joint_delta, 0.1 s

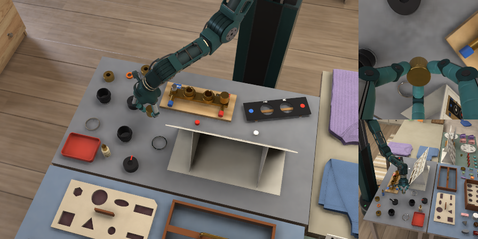R joints 25 30 62 -27 -61 -136, 531 -261 88, 0 0 -100, -46 89 0, 30, tips 0 -22 152, 21 12 152, -20 12 152. Torso joints 809. Base. Camera 1197 227 1321, -46 -25 -85, -43 90 -3

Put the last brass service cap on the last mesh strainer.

R500502480496515508485t500511496i485491493m515491493 T526
